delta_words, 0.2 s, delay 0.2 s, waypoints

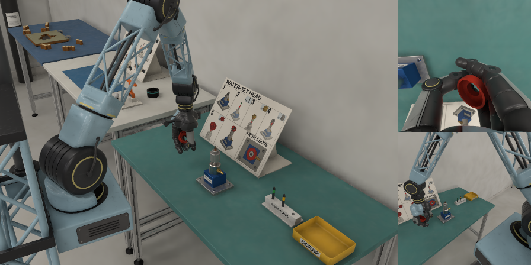R -54 853 1419, 0 100 0, -46 0 89, 0, tips 0 -1 168, 30 -11 171, 0 12 176, -30 -11 172. Camera 1734, 0 48 88, 100 0 0

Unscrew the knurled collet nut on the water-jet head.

R right 1 down 19 tipaway 0t500507496i500500500m500490496r500500500
